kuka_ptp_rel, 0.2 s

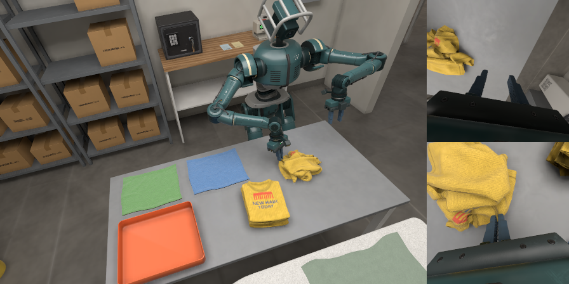R joints 64 49 -81 111 -119 73 -140, 458 -176 850, 24 12 -96, 38 -92 -2, 4. L joints 94 41 -90 115 -96 88 -105, 432 135 990, 17 0 -99, 0 100 0, 45. Torso joints 400. Base. Camera 1239 -686 1818, -72 15 -68, 28 96 -9

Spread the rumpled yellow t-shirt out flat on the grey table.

R: PTP_REL {A1 0.12, A2 1.40, A3 0.29, A4 1.52, A5 0.69, A6 1.99, A7 2.97}
R: GRIP(6.1)
